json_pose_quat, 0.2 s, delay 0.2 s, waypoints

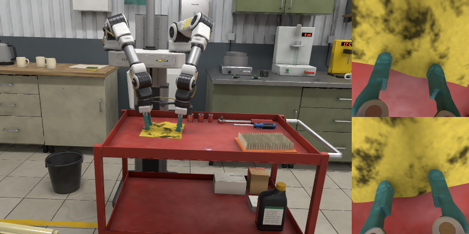R 505 54 846, 0 13 -99, 100 -7 -1, 46. L 515 189 847, -1 -10 -99, -100 7 0, 46. Camera 1720 195 1252, -96 -2 -29, -3 100 3
{"right": {"position": [0.505, 0.054, 0.846], "rotation": [0.048, -0.729, -0.681, -0.048], "gripper": 0.046}, "left": {"position": [0.515, 0.189, 0.847], "rotation": [0.039, 0.682, -0.730, 0.034], "gripper": 0.046}}

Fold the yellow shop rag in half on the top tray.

{"right": {"position": [0.505, 0.054, 0.842], "rotation": [0.048, -0.726, -0.684, -0.053]}, "left": {"position": [0.515, 0.189, 0.841], "rotation": [0.037, 0.686, -0.726, 0.035]}}
